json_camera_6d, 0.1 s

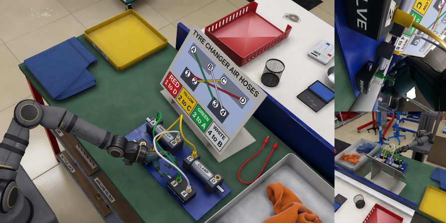R 20 217 1390, 59 80 -9, 78 -54 30, 9, tips 14 24 90, 15 55 91, 6 36 62. Base. Camera 1315, 4 -61 -80
{"arm": {"position": [0.020, 0.217, 1.390], "rotation": [-0.195, 0.244, 0.950, 0.783, -0.544, 0.300], "gripper": 0.009, "thumb": [0.014, 0.024, 0.090], "index": [0.015, 0.055, 0.091], "middle": [0.006, 0.036, 0.062]}, "base": [0.000, 0.000, 0.000]}

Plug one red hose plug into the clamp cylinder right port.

{"arm": {"position": [0.013, 0.220, 1.387], "rotation": [-0.203, 0.251, 0.946, 0.778, -0.545, 0.312], "gripper": 0.010, "thumb": [0.014, 0.024, 0.091], "index": [0.015, 0.055, 0.091], "middle": [0.006, 0.036, 0.062]}, "base": [0.000, 0.000, 0.000]}
